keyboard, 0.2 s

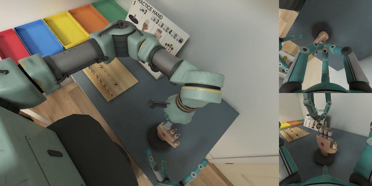R 180 527 32, 16 0 99, 85 50 -14, 142, tips 0 -109 127, 96 55 129, -96 55 129. L 165 473 147, 0 100 0, -44 0 90, 11, tips 0 12 147, 12 -7 146, -13 -8 147. Base. Camera 690, 10 88 46, 99 -11 0

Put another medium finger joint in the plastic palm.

L> w1 x11
